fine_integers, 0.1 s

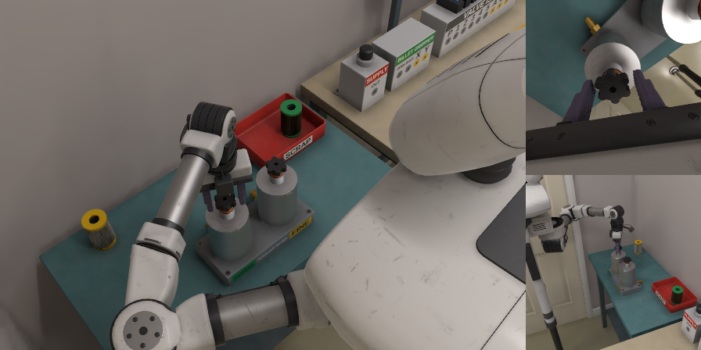R 601 16 203, 0 0 -100, -53 -85 0, 54. Base. Camera 63 401 1091, 46 -42 -78, -71 -70 -4
60056,1564,20289,30195,-8575,17,5427,0,0,0

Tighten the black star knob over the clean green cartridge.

60055,1564,20289,31346,-1700,26,5427,-3,1,1
